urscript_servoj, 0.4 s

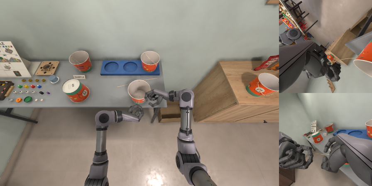R joints 17 1 104 67 -95 9, 470 -48 1004, -46 72 -53, 82 57 6, 4, tips 15 33 109, 22 60 110, 5 44 74, -11 40 66, -27 38 59. L joints -1 -5 107 -118 84 0, 439 -15 1014, 75 -65 -9, 61 65 45, 0, tips 14 -41 108, 21 -48 109, 5 -45 63, -12 -43 56, -28 -40 51. Torso joints 502. Base. Head 0 62. Camera 224 0 1596, 47 0 -88, 0 -100 0
servoj([0.2954, 0.0147, 1.8193, 1.1738, -1.6553, 0.1507]) # right
rq_move(244) # right
set_thumb([0.015, 0.033, 0.109]) # right
set_index([0.022, 0.060, 0.110]) # right
set_middle([0.005, 0.044, 0.074]) # right
set_ring([-0.011, 0.040, 0.066]) # right
set_little([-0.027, 0.038, 0.059]) # right
servoj([-0.0178, -0.0863, 1.8717, -2.0629, 1.4667, 0.0083]) # left
rq_move(255) # left
set_thumb([0.014, -0.041, 0.108]) # left
set_index([0.021, -0.048, 0.109]) # left
set_middle([0.005, -0.045, 0.063]) # left
set_ring([-0.012, -0.043, 0.056]) # left
set_little([-0.028, -0.040, 0.051]) # left
set_torso([0.502])
set_base([0.000, 0.000, 0.0000])
set_head([0.0015, 1.0832])

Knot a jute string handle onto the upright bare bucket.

servoj([0.1829, 0.0093, 1.9483, 1.1685, -1.5721, 0.3619]) # right
set_thumb([0.016, 0.032, 0.108]) # right
set_index([0.022, 0.061, 0.109]) # right
set_middle([0.005, 0.043, 0.074]) # right
set_ring([-0.012, 0.040, 0.066]) # right
servoj([-0.0233, -0.1045, 1.9505, -2.0904, 1.4859, 0.1791]) # left
set_thumb([0.016, -0.048, 0.105]) # left
set_index([0.020, -0.042, 0.105]) # left
set_middle([0.005, -0.044, 0.063]) # left
set_little([-0.027, -0.039, 0.051]) # left
set_base([0.000, 0.000, 0.0003])
